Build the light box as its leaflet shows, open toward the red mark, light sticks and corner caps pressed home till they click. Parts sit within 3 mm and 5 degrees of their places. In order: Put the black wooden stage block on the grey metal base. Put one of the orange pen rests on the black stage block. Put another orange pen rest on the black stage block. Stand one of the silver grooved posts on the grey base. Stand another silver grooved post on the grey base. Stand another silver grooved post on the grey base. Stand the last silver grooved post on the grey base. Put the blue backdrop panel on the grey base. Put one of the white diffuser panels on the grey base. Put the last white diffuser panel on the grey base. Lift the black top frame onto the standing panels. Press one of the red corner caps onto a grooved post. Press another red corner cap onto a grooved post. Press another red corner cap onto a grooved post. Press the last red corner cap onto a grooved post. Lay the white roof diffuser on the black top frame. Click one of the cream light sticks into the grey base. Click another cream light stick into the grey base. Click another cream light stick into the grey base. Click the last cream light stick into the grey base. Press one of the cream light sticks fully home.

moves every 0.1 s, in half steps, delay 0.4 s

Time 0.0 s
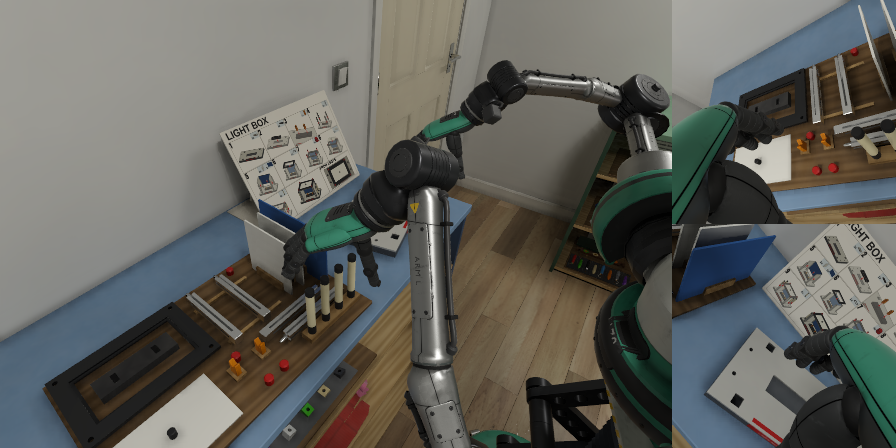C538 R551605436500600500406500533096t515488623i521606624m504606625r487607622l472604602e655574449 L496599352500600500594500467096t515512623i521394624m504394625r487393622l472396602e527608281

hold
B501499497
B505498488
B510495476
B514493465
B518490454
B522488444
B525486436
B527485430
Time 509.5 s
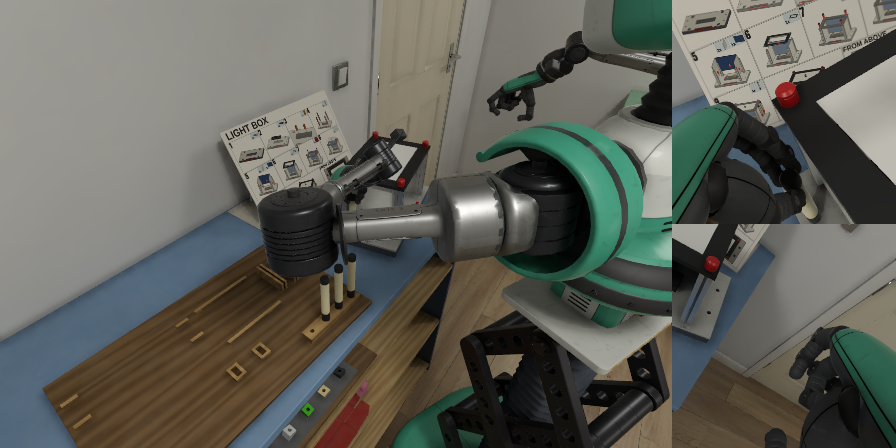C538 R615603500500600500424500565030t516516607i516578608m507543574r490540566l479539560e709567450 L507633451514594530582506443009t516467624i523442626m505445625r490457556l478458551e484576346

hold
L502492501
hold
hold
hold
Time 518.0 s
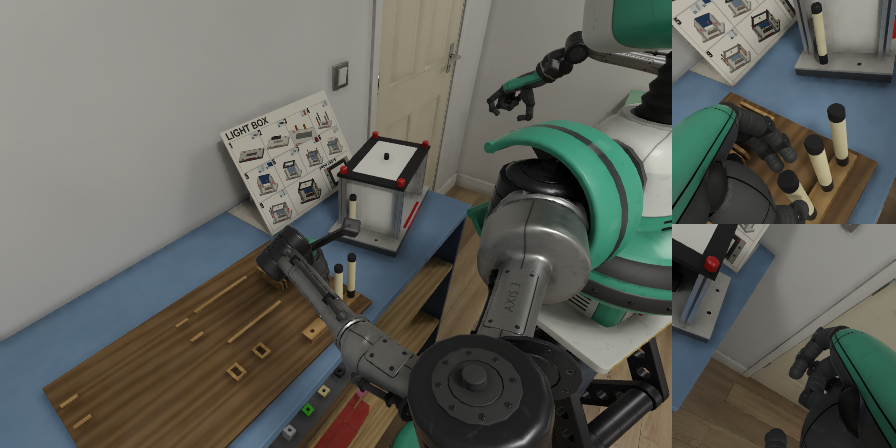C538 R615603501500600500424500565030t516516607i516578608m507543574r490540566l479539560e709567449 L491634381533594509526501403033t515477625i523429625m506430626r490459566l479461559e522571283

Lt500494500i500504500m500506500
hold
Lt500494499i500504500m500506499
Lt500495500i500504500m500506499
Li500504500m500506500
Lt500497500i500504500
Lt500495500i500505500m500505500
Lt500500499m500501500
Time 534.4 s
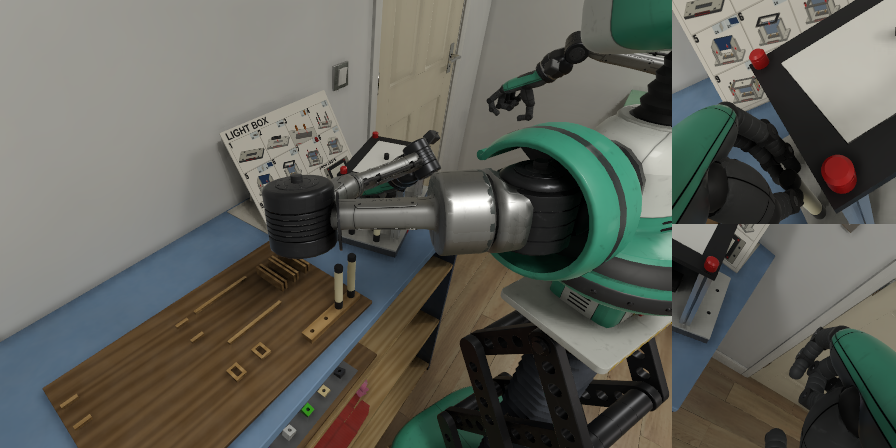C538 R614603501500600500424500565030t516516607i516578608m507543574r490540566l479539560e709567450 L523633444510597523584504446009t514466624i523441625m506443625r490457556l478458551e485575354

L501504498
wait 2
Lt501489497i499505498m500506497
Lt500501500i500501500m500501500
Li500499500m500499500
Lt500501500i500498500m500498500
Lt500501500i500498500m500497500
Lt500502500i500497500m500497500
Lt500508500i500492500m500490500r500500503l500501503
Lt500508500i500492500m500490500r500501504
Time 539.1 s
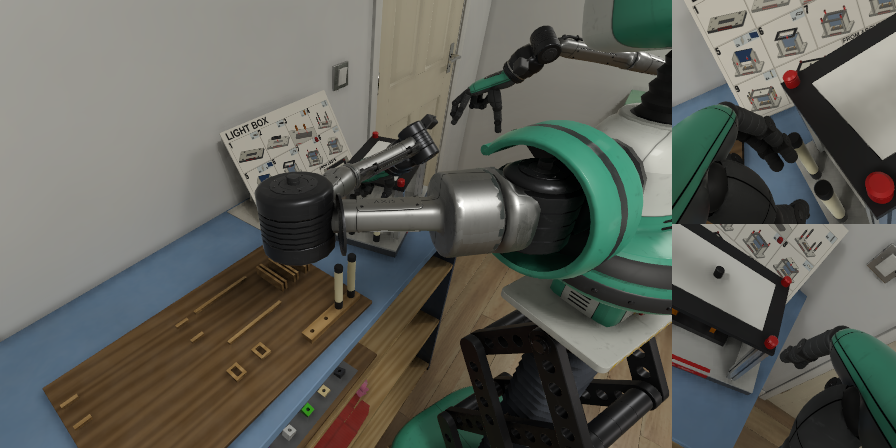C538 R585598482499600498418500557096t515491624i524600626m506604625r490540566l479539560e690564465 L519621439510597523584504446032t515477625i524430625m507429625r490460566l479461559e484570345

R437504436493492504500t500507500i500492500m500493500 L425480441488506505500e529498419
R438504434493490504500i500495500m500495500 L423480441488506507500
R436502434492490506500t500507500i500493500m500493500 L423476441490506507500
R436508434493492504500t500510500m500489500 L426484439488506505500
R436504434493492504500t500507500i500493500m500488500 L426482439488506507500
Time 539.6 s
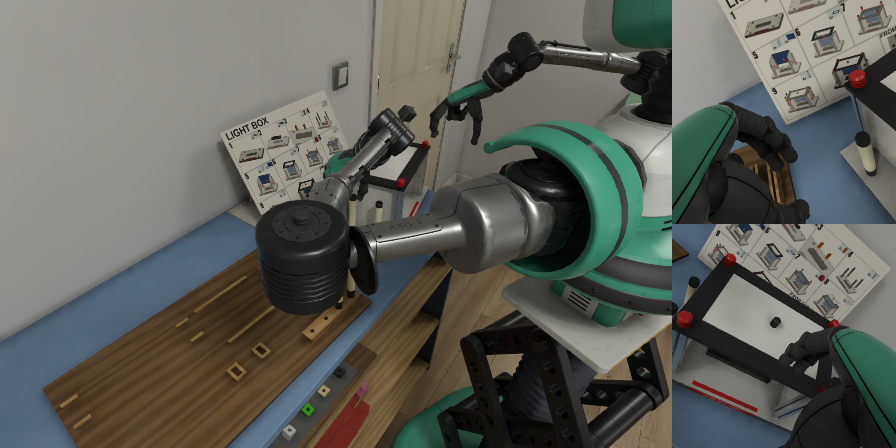C538 R567599465496600491413501550079t515500624i523593625m506594625r490540566l479539560e674563472 L503613426508598517582503443032t515477625i524430625m507429625r490460566l479461559e488568323

R438504434492490506500t500509500i500495500m500494500 L425484441488506507500e529508456
R441508435492490506500t500503500i500495500m500495500 L427488442490506505500
R441516437493492504500t500503500i500495500m500496500 L433492435493502504500
R441520437493494504500t500503500i500495500m500495500e430506488 L438492426495498503500
R441524435495494505500t500504500i500495500 L444496418498496501500e544512454
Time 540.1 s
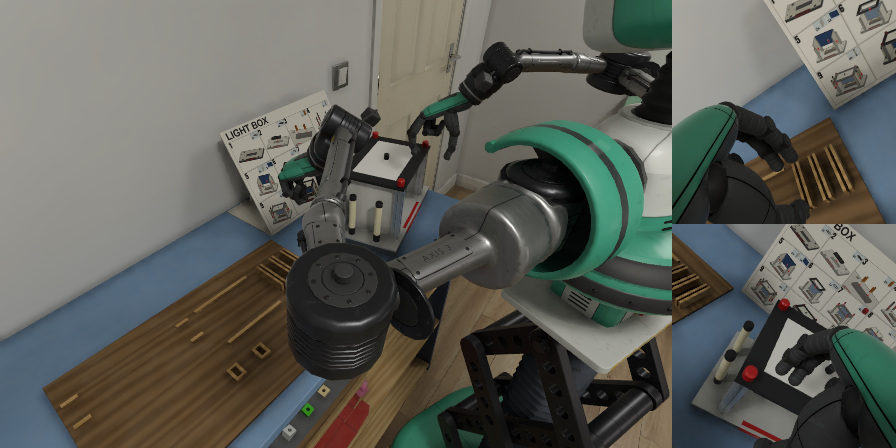C538 R550600447494599484409501542055t515512624i523583625m506580625r490540566l479539560e655563475 L482608410503600506579502438032t515477625i524430625m507429625r490460566l479461559e497568305

R442526434495494505500t500504500i500496500 L448498414499494502500
R442530434493494502500t500502500i500499500 L448502412500492500500
R441530437493496502500t500506499i500497499m500496499r500500498l500500499 L447500410500492500500
R441530437495496505500t500501500i501500500m501500500r499500500l501500500 L446498414500492500500
R443528436495494505500t500504499i500498500m500498500l500500499 L445500416500494500500e530510482
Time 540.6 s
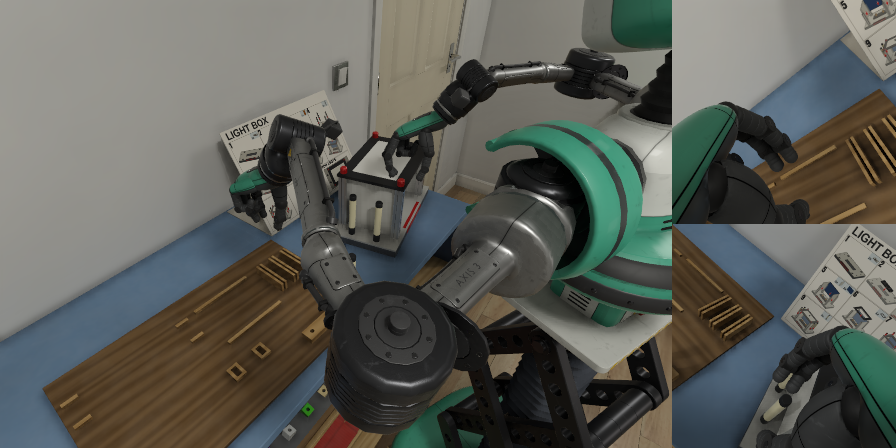C538 R533604429492597477406500535041t515518624i523575625m506573625r490540566l479539560e636565472 L464605391500600500578500437032t515477625i524430625m507429625r490460566l479461559e507570294

R443528436493494502500t500500501i500500501m500500501r500500501l500500501e440518464 L446500414500494500500
R445528438493494502500t500502500i500499500m500499500l500500501 L448500414500492500500
R453528447495496503500t501507499i500497499m500497499r500500498l500500499 L449498417499492502500
R463532460497498503500t500499500i500499500m501500500r500500501l501500500 L450498419498492501500
R477532477t500498500m500501500r500500501l501500500 L458498428498494499500e507508496
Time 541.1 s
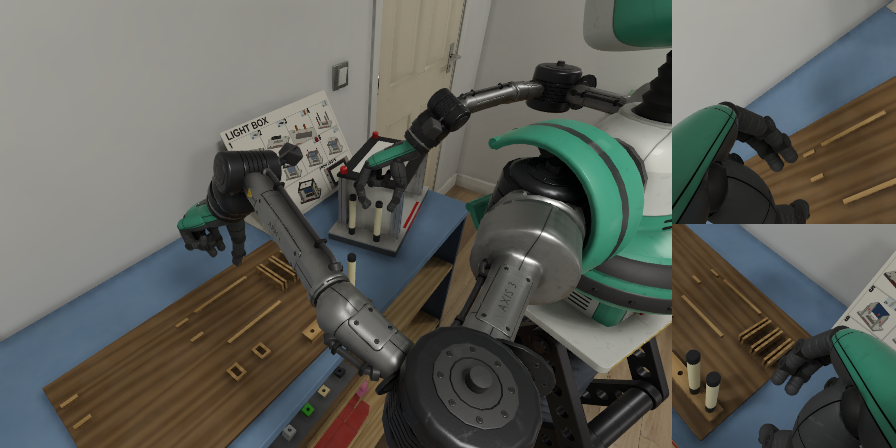C538 R517612411491595471405500530034t515523624i524572625m506571625r490540565l479539559e617571465 L449606368500600501582500443032t515477625i524430625m507429625r490460566l479461559e519572285

R489530488l500500501 L466498438500494500500
R495528495 L477498462
R499524496 L490498485
R499516498 L499498498
L500498500
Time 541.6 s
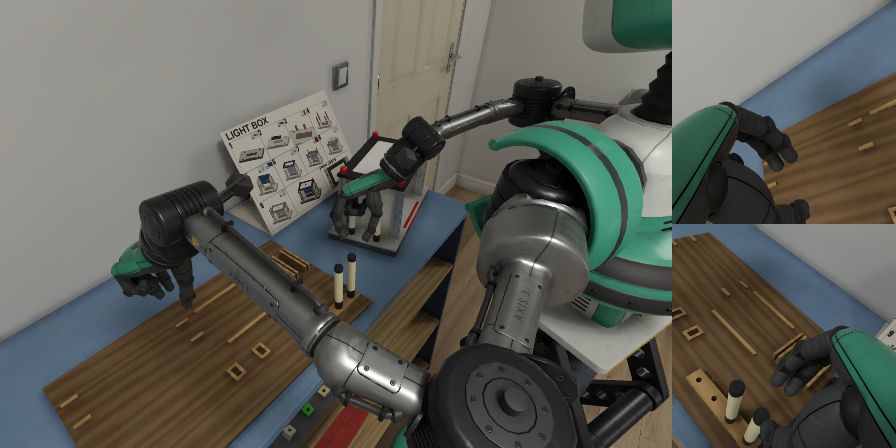C538 R506620399491594467404501527031t515525624i524570625m507570625r490540566l479539559e605576456 L436606345500600500585500448032t515477625i524430625m507429625r490460566l479461559e523573283

R499502502
hold
hold
hold
hold
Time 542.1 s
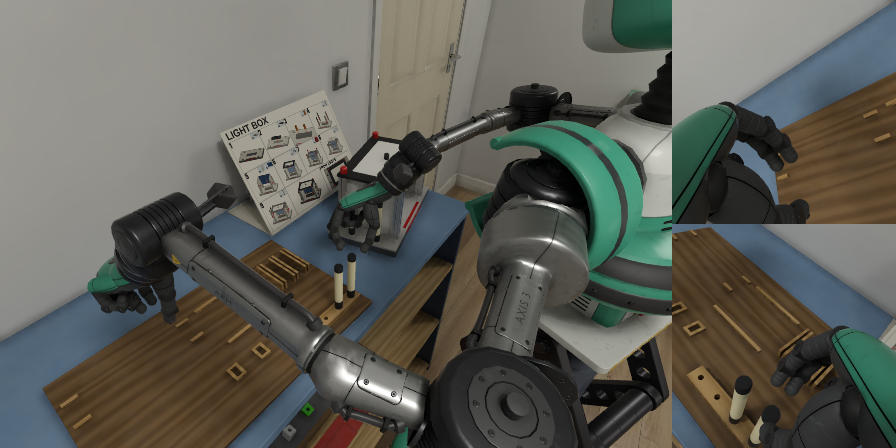C538 R505626398491594467404500527032t515524624i524571625m506571625r490540566l479539560e605579455 L433605340500600501586500449032t515477625i524430625m507429625r490460566l479461559e523574283

hold
R502498501
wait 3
R500502500
R500506500
R501512498
R499516498
R498516499e501524496
R500514500
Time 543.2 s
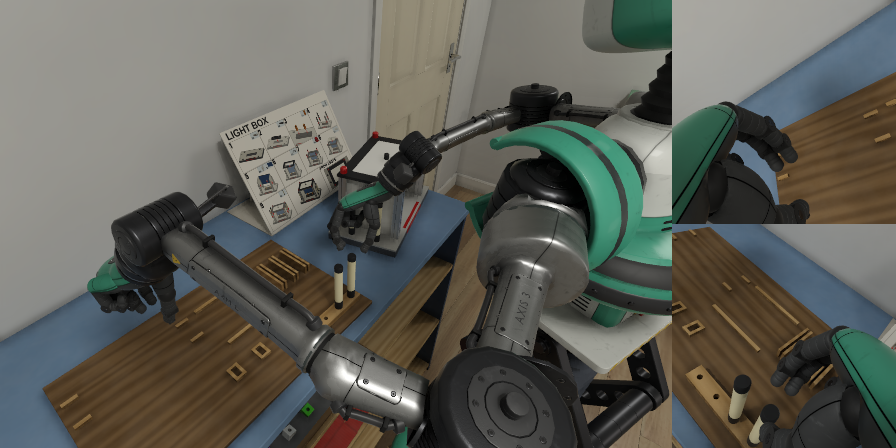C538 R505626398491594467404500527032t515524624i524571625m506571625r490540566l479539560e605579455 L433605340500600501586500449032t515477625i524430625m507429625r490460566l479461559e523574283

R502514501
R501514498
R500514500
R500512500
R499508502
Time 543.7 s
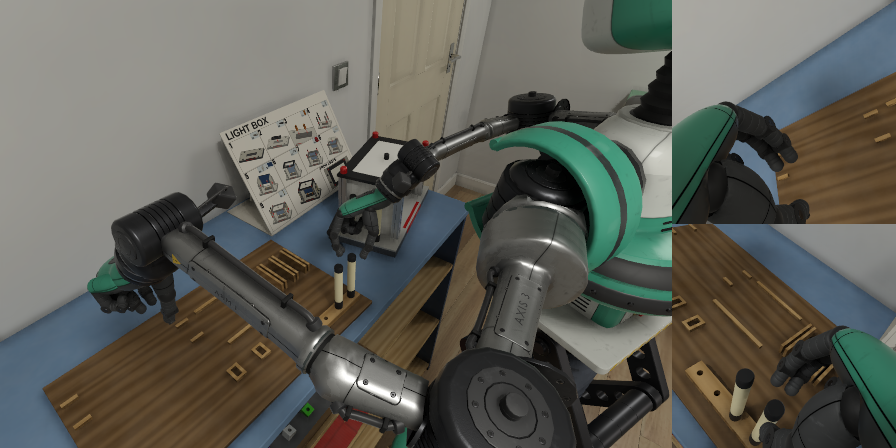C538 R505630398491594467404500527032t515524624i524571625m506571625r490540566l479539560e605583454 L433605340500600501586500449032t515477625i524430625m507429625r490460566l479461559e523574283

R500506500
hold
hold
hold
Rt500505501i500494500m500495501
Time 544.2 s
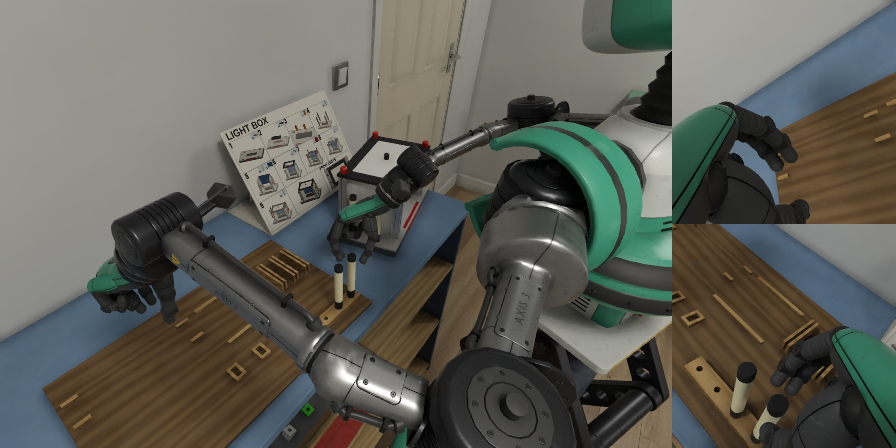C538 R505633398491594467404500527032t515524624i524571625m506571625r490540566l479539560e605585454 L433605340500600501586500449032t515477625i524430625m507429625r490460566l479461559e523574283

Rt500510501i500488500m500490501
Rt500512500i500488500m500488500
Rt500506498i499497499m500497498r500500499l500500499
Rt501517494i498492497m500492496r500500497l500500498
Rt502523491i498489496m499490495l501500497
Rt504529487i498484494m499485493r500500497
Rt505533484i497482493m499483492r500500497l501501497
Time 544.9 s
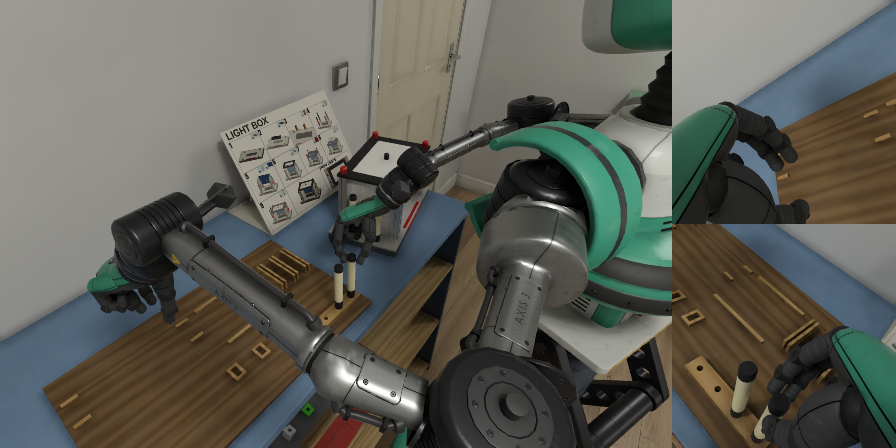C538 R505634397491594467404500527014t515532625i524560626m506561626r490540566l479539560e605585454 L433605340500600501586500449032t515477625i524430625m507429625r490460566l479461559e523574283

Rt504531485i497484493r500500497
Rt503525489i497488495m500486494r500500497l500500498
Rt502519493i498491497m500489496r500500497l500500498
R502498501t502517494i498492497m499490496l500500498
R502496501t502516494r500501497l500501498
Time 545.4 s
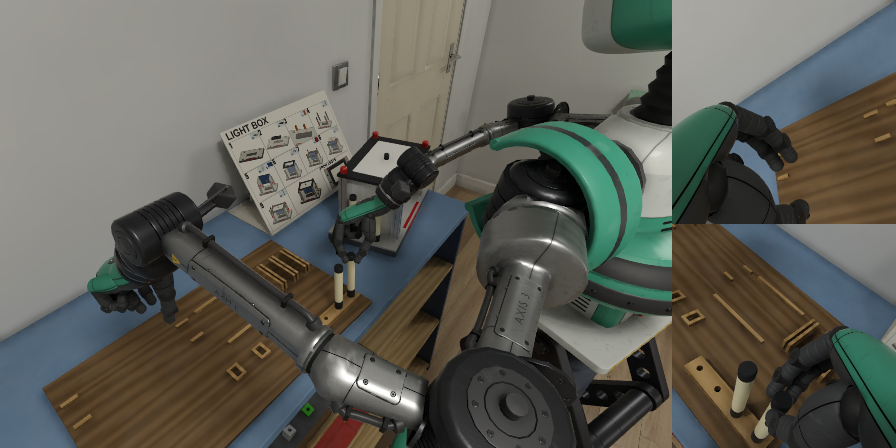C538 R505634397491594467404500527008t515536623i524558625m506561624r490540562l479539556e605585454 L433605340500600501586500449032t515477625i524430625m507429625r490460566l479461559e523574283

R500492500t502515495i499492497m500491496l500501498
R500488500t502514495i499493497m500492497
R500484500t502515495r500501499l500501499
R501482498
R501480498
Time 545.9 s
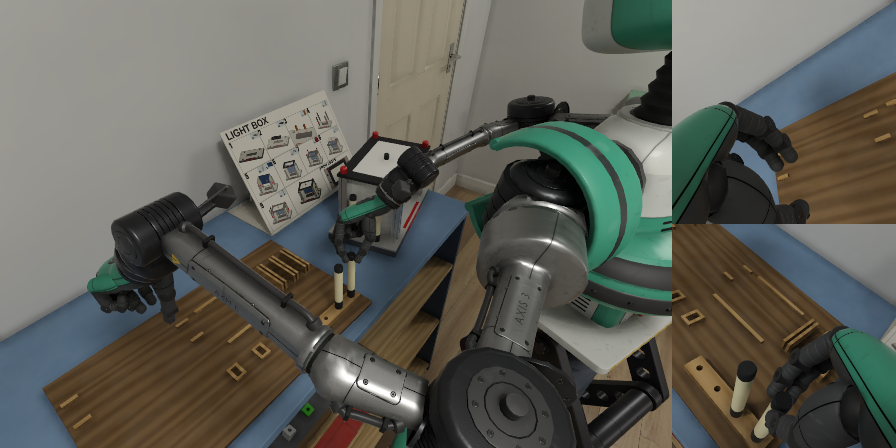C538 R505633398491594467404500527009t515535624i523558625m505560625r490540558l479540553e605585454 L433605340500600501586500449032t515477625i524430625m507429625r490460566l479461559e523574283

R500478500t502517494i498492497m500491496r499502499
R500476500
R500472500
R500476500
R500484500
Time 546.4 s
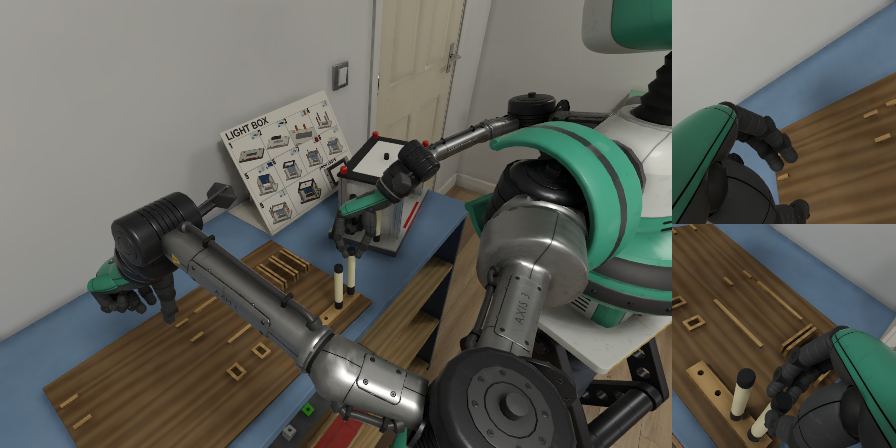C538 R505629397491594467404500527009t515535624i524558625m505560625r490542556l478542551e605583454 L433605340500600501586500449032t515477625i524430625m507429625r490460566l479461559e523574283

R500490500
hold
hold
hold
R503498503
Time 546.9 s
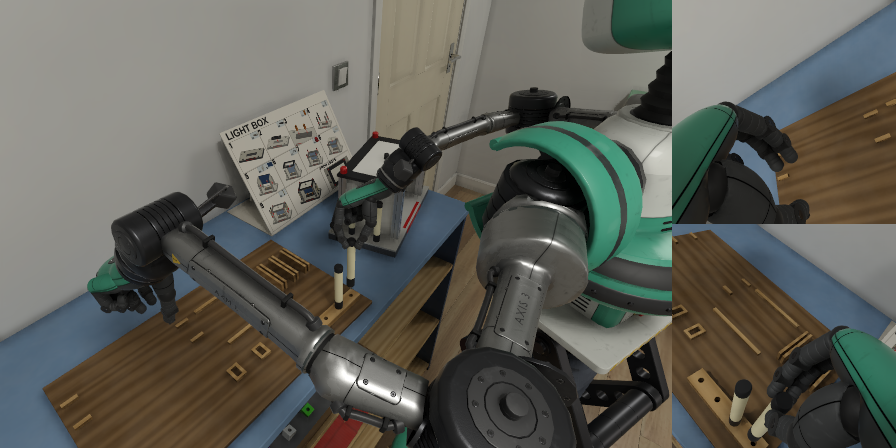C538 R505624397491594467404500527009t515535624i523558625m505560625r490543556l478542551e605581454 L433605340500600501586500449032t515477625i524430625m507429625r490460566l479461559e523574283

R507496506
R521492514
R535484524
R551476540500502500500
R563470549t502520493i498490497m500490496
R569468557500502500500t501518493i499491497e572482548
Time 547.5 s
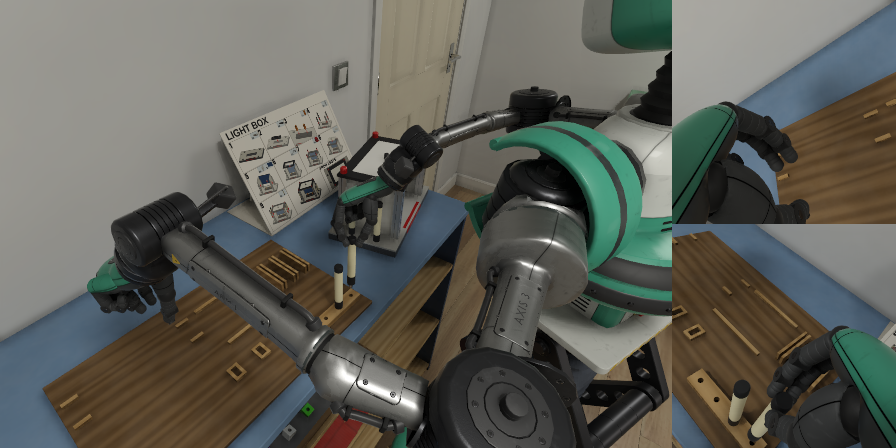C538 R505623398491594467404500527009t515535624i523558625m505560625r490543556l478542551e605581455 L433605340500600501586500449032t515477625i524430625m507429625r490460566l479461559e523574283

R570472560501502498500t502520492i498489496m500489495
R570478562501502498500t502522491m500488494
R569484563501502498500m500487494
R567488565501502498500 L500498500
R566488567501502498500m500488494e586490520
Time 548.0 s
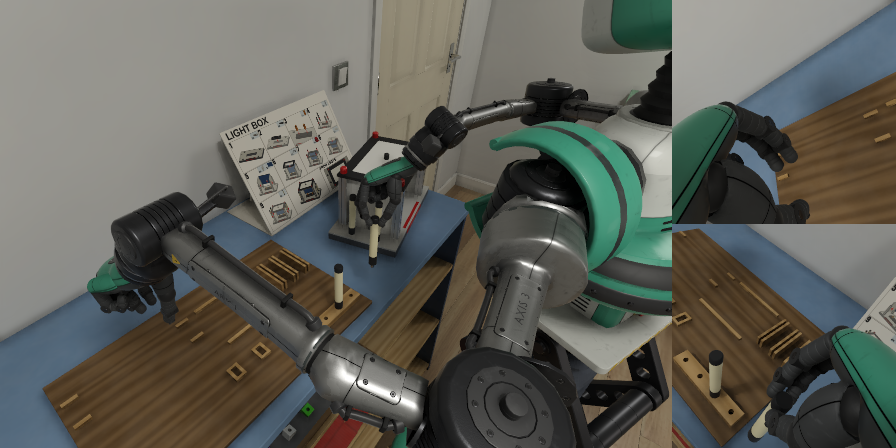C538 R519617409490594467404499529009t515536624i524558625m506560625r490543556l478542551e619578465 L433605340500600501586500449032t515477625i524430625m507429625r490460566l479461559e523574283

R566486569t502521492
R563484570502502501500
R558490575t502520492i498490496m499488495
R552492579501502498500
R548496587501504498500t501516494i499492497m499490496
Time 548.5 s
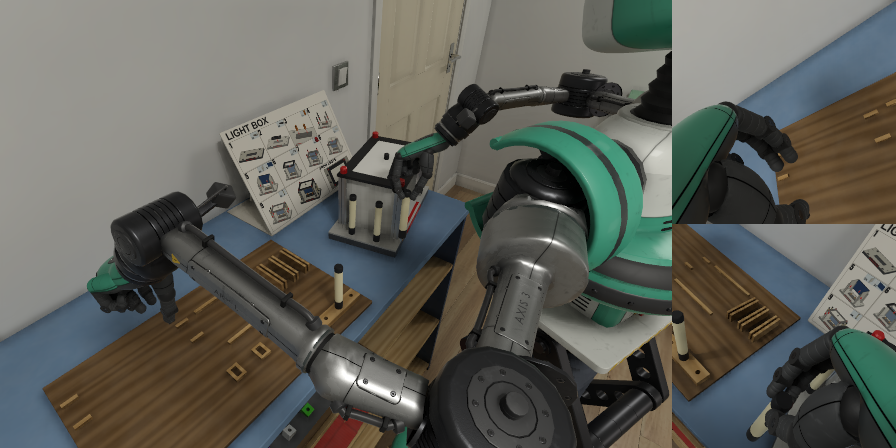C538 R537612426489594468405500531009t515536624i524558625m506561625r490543556l478542551e642577473 L433605340500600501586500449032t515477625i524430625m507429625r490460566l479461559e523574283

R545498590t501512496i499494498m500492497e567492492
R544500585501502498500
R543500583502504499500
R543500581
R545500584500502500500
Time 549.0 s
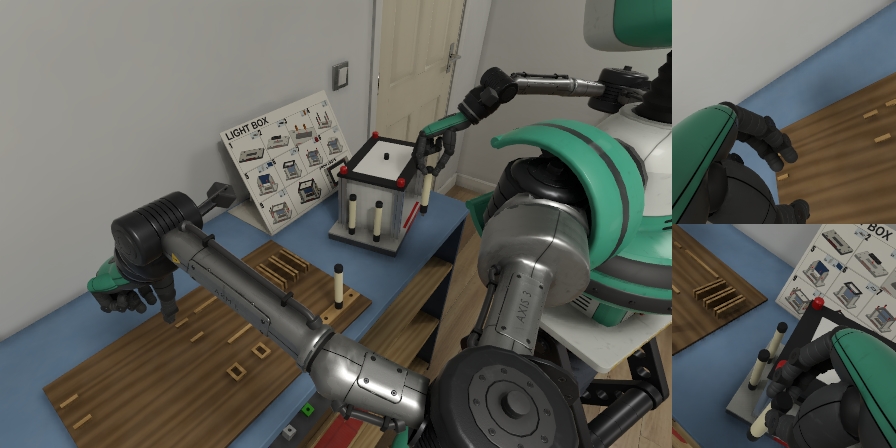C538 R553609446488595470406499534009t515536624i524558625m506560625r490543556l478542551e664576474 L433605340500600501586500449032t515477625i524430625m507429625r490460566l479461559e523573283

R542502585500504500500
R538504586502504499500
R532506590502504499500
R526508593
R520510591502504501500t501515495i498493498m499491496
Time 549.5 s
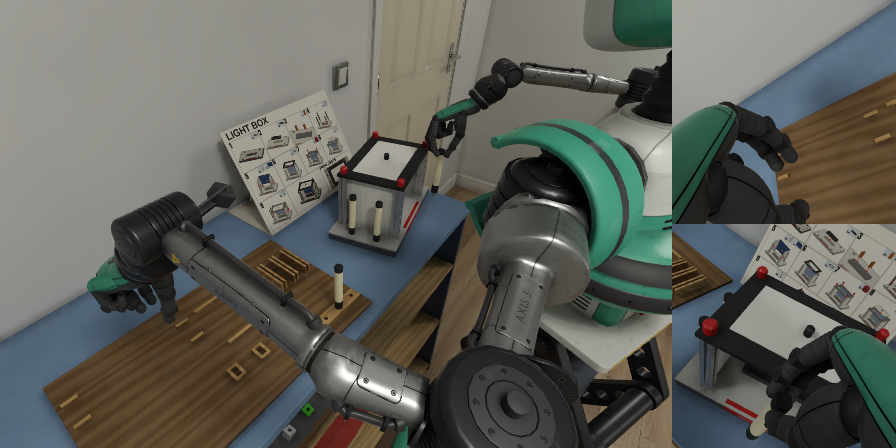C538 R565610469488595471407499536009t515535624i524558625m506561625r490543556l478542551e678575470 L433605340500600501586500449032t515477625i524430625m507429625r490460566l479461559e523573283

R515512587502504499500t502518494i498492497m499490495e488500505
R505514585502504499500t502520492i498491496m500489494
R493518583502506501500t502519493m500489495
R470520575
R448522566502504501500t502521492i498490497m499488495
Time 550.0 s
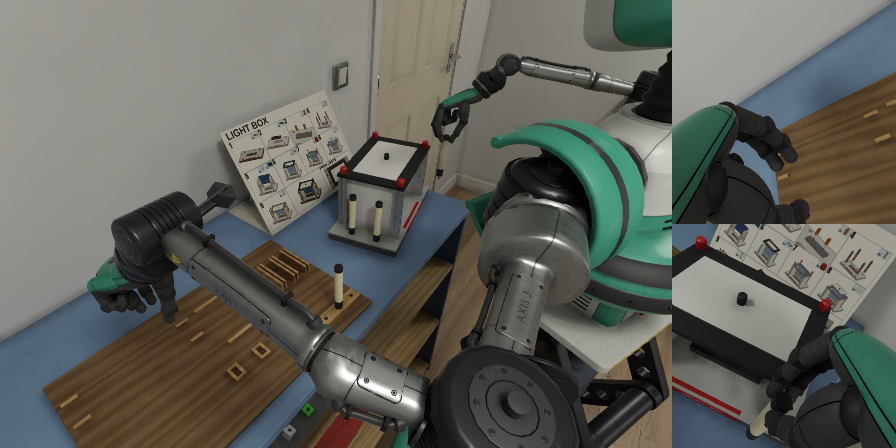C538 R573612493487595472408499539009t515535624i524558625m506561625r490543556l478542551e680576469 L433605340500600501586500449032t515477625i524430625m507429625r490460566l479461559e523573283

R432522557504504499500m500488494
R424522553504506499500i498490496e404500510
R421524544t502520492 L500500500
R422524534
R425524522t502519493i498492497m499489495
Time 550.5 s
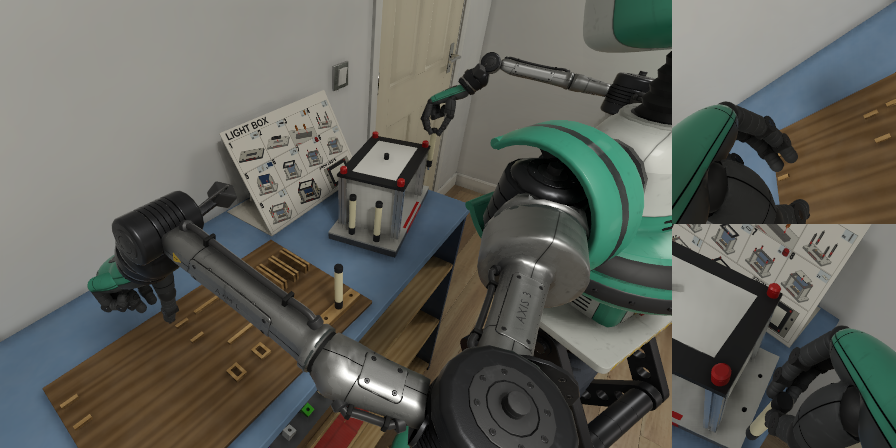C538 R568617514486595473409499542008t515536624i524558625m506560625r490543556l478542551e667578473 L433605340500600501586501449032t515477625i524430625m507429625r490460566l479461559e523574283

R430520511
R449516498
R468514487
R484512483
R489510480
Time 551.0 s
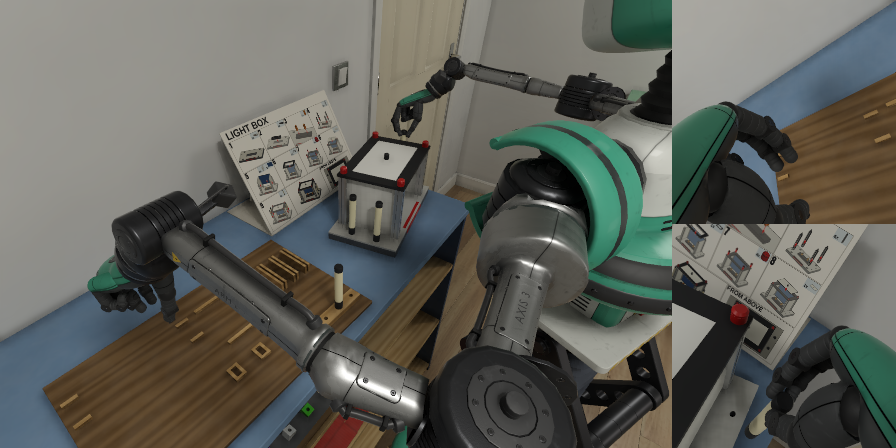C538 R548623525486596474410499544008t515536624i524557625m507560625r490543556l478542551e640579473 L433605341500600501586500449032t515477625i524430625m507429625r490460566l479461559e523574283

R493508481
R494506486
hold
R497498497
R499498498t502518493
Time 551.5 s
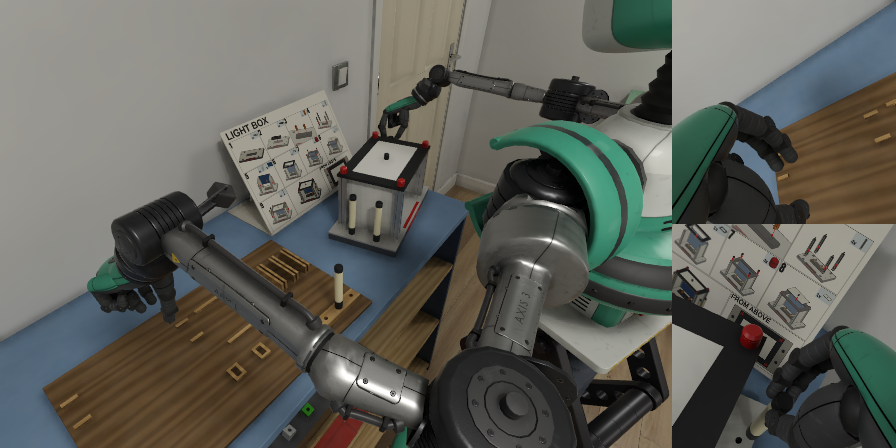C538 R540627523486596475410498544008t515536624i524557625m506560625r490543556l478542551e632580471 L433605340500600501586500449032t515477625i524430625m507429625r490460566l479461559e523574283

hold
hold
hold
hold
R502500501
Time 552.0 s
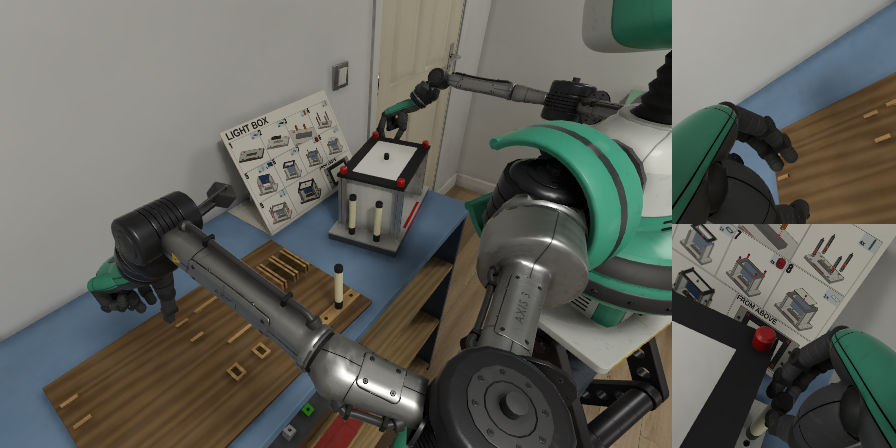C538 R539628521486596475410498544008t515536624i524557625m506560625r490543556l478542551e633581471 L433605341500600501586500449032t515477625i524430625m507429625r490460566l479461559e523574283

R504502499
R507504498
R507504498
R506504500
R504504499
R505504497
hold
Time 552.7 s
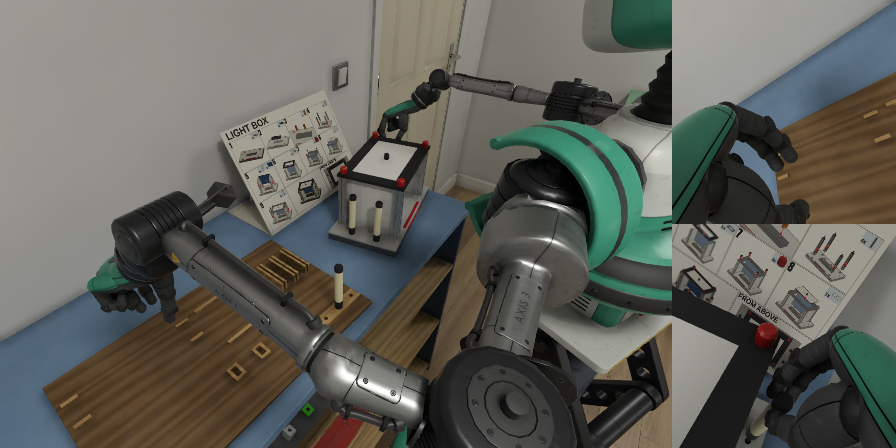C538 R540629520486596475410498544008t515536624i524557625m506560625r490543556l478542551e635581471 L433605341500600501586500449032t515477625i524430625m507429625r490460566l479461559e523574283

R504502499
R502500501
hold
hold
hold
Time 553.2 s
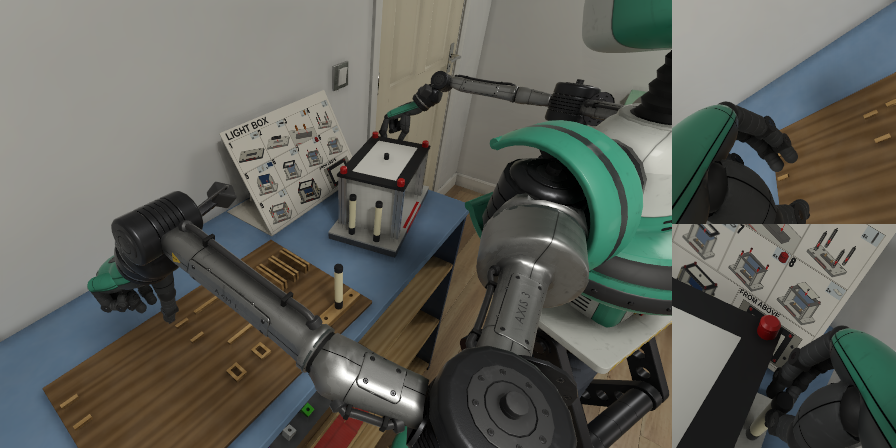C538 R541630520486596475410498544008t515536624i524557625m506560625r490543556l478542551e636582471 L433605341500600501586500449032t515477625i524430625m507429625r490460566l479461559e523574283

hold
hold
R498498499
hold
hold
R501500498
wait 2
R500500500
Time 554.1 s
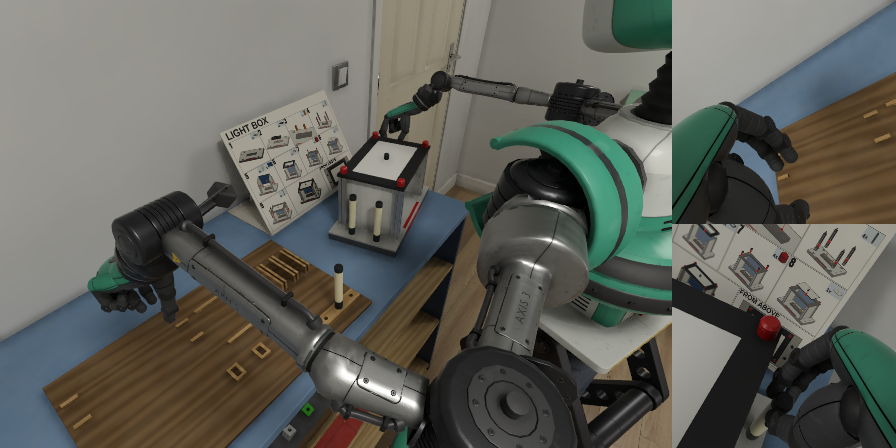C538 R541630520486596475410498544008t515536624i524557625m506560625r490543556l478542551e636582471 L433605341500600501586500449032t515477625i524430625m507429625r490460566l479461559e523574283

R500502500
R500504500
R500504500
R502504501
hold
Rt501512496i499495498m500491496
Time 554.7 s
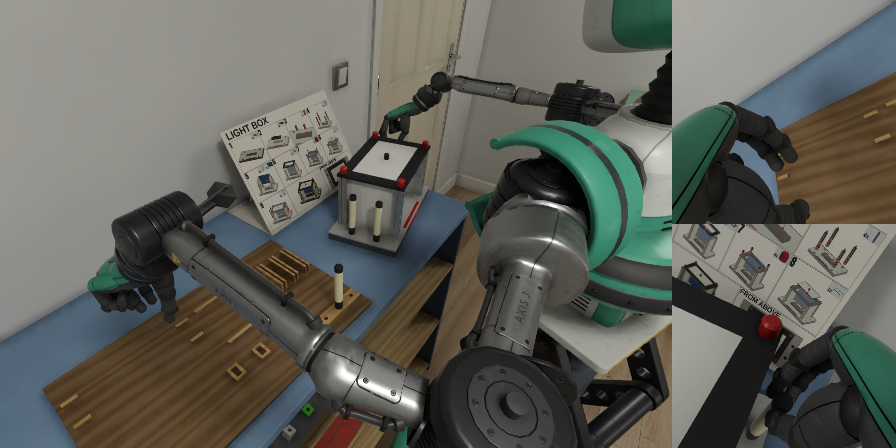C538 R541630520486596475410498544008t515536624i524557625m506560625r490543556l478542551e636582471 L433605341500600501586500449032t515477625i524430625m507429625r490460566l479461559e523574283

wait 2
R500502500
R499504498
R499506498
R499508498e500496500
R499508498t501516494i498493497m499490495
R499508498t502519493i498491497m499488495
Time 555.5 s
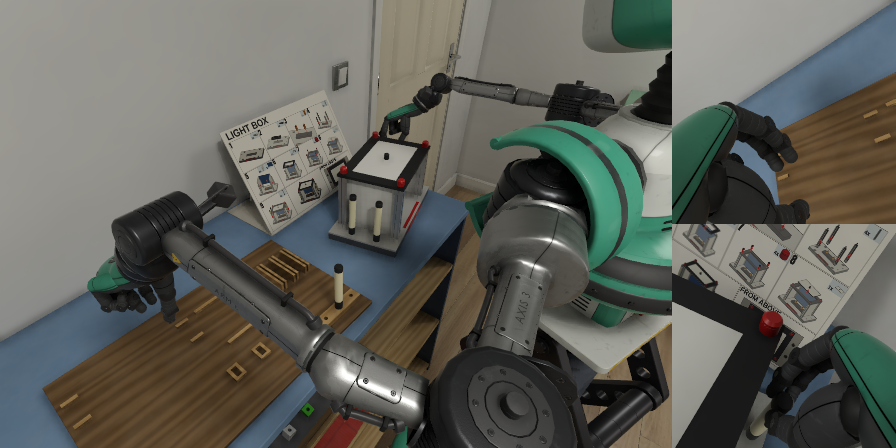C538 R541631520486596476410498544009t515535624i524558625m506560625r490543556l478542551e636583471 L433605340500600501586500449032t515477625i524430625m507429625r490460566l479461559e523574283

R501510498t502522492i498490497m499487494
R501512498t502523491
R502512501i498490496
R502514501t502521491i498491496
R502516501t502520492m500488494
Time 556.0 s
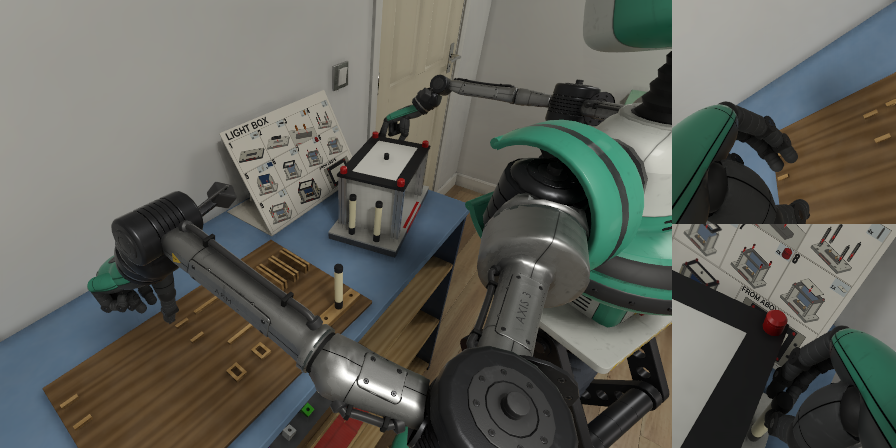C538 R540632519486596476410498544008t515536624i524557624m506560625r490543556l478542551e636582471 L433605340500600501586500449032t515477625i524430625m507429625r490460566l479461559e523574283

hold
hold
Rt501522491m500487494
R502514501
hold
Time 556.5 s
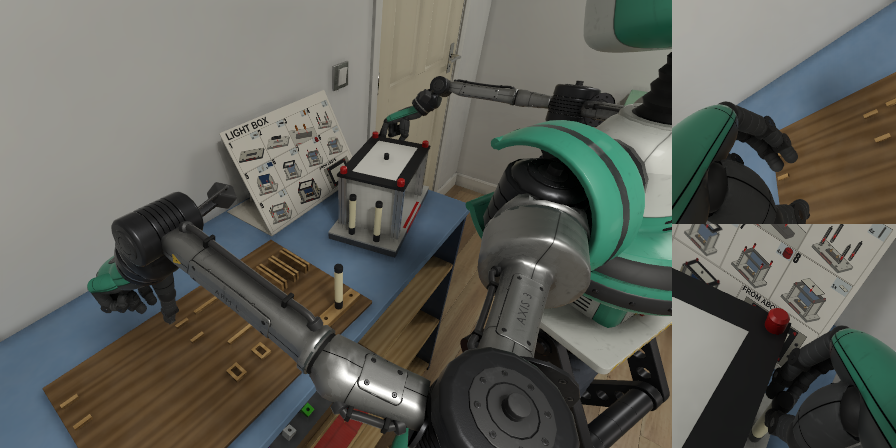C538 R540633519485596476410497544008t515536624i524557624m505560624r490543556l478542551e636583471 L433605340500600501586501449032t515477625i524430625m507429625r490460566l479461559e523574283

hold
hold
R501512498
hold
R502514499
hold
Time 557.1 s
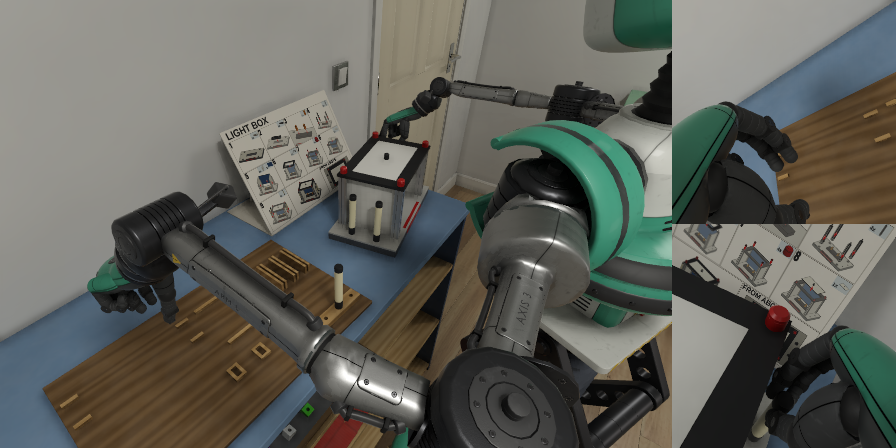C538 R540633519485596476410497544008t515536624i524557624m505560624r490543556l478542551e636583471 L433605340500600501586501449032t515477625i524430625m507429625r490460566l479461559e523574283

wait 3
R502510499
R502508499
R502506499
R502504499
R502500499
R502498501
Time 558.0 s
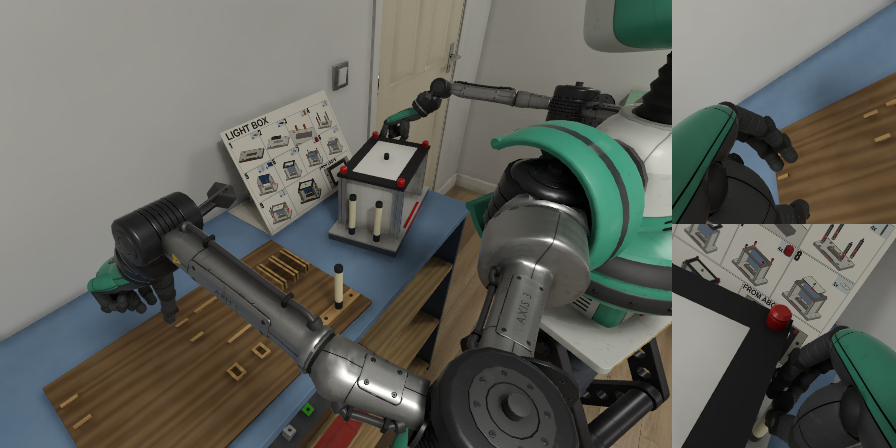C538 R540633519485596476410497544008t515536623i524557624m505560624r490543556l478542551e637583471 L433605340500600501586501449032t515477625i524430625m507429625r490460566l479461559e523574283

R500496500
R500496500t500514495i498494498m501490496
R500494500
hold
hold
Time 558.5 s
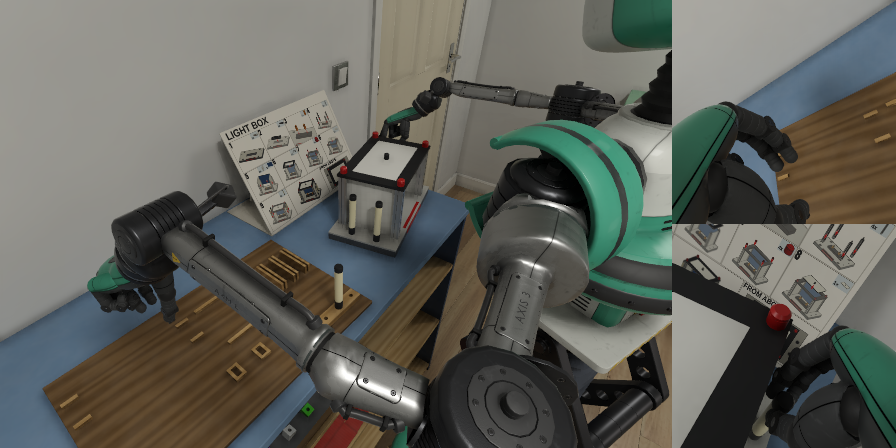C538 R541633519486596476410498544008t515536623i524557624m505561625r490543556l478542551e637583471 L433605341500600501586500449032t515477625i524430625m507429625r490460566l479461559e523574283

R501496498t501518494i498491497m499488495
R501498498t501520492i498490496m499487494
R502500501m499488494
R502502501t502519493i499492497
hold
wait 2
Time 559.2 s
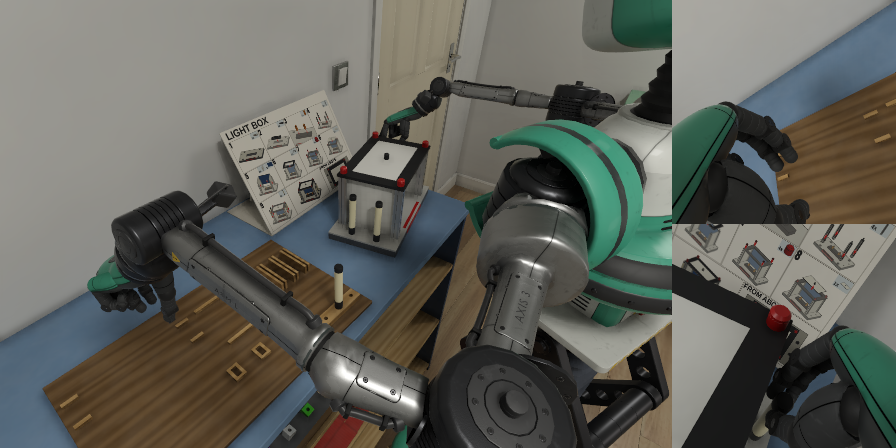C538 R541633519486596476410498544008t514536624i523557625m506560625r490543556l478542551e637583471 L433605341500600501586500449032t515477625i524430625m507429625r490460566l479461559e523574283

hold
R501504498
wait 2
R502504501
hold
Rt501514495i498494498m500491496
Rt500505499i499498500m500497499
Rt500499500i500501500m500501500
Rt500499500m500501500
Rt500498500i500502500m500502500
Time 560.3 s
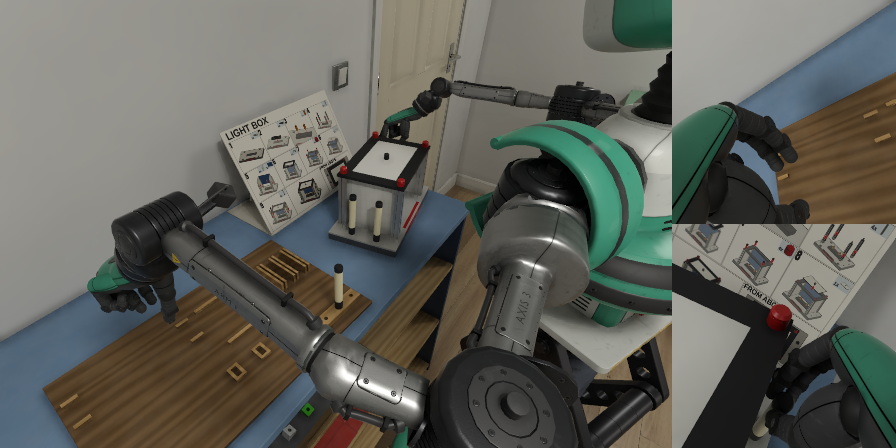C538 R541633519485596476410498544009t515535624i524558625m506561625r490543556l478542551e637583471 L433605340500600501586500449032t515477625i524430625m507429625r490460566l479461559e523574283

Rt500498500i500502500m500502500
Rt500494500i500507500m500506500r500499501l500499501
Rt500491500i500511500m500510500l500500503
Rm500507500r500498506l500499503
Ri500504500m501502500r500499504l501498506
Rr500498507
Rt501499500r500499505l500500503
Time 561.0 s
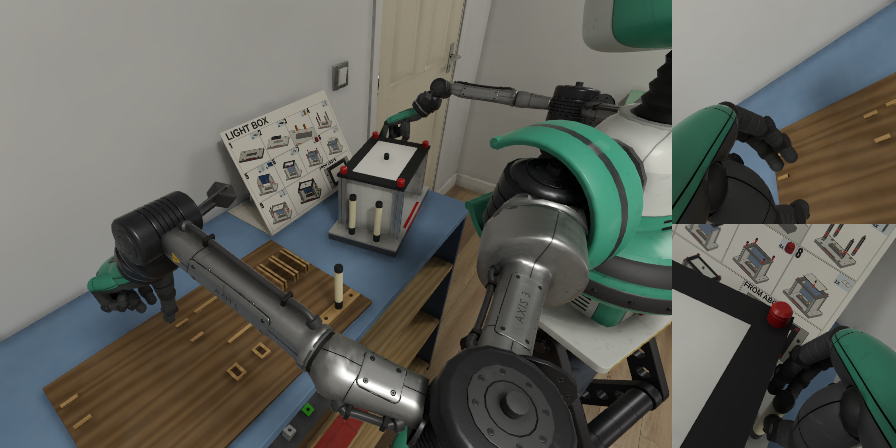C538 R541634519486596475410498544020t514530624i524563625m506566625r490543556l478541552e637584471 L433605341500600501586500449032t515477625i524430625m507429625r490460566l479461559e523574283

Rl500500502
Rr500500502
hold
Rl501500501
hold
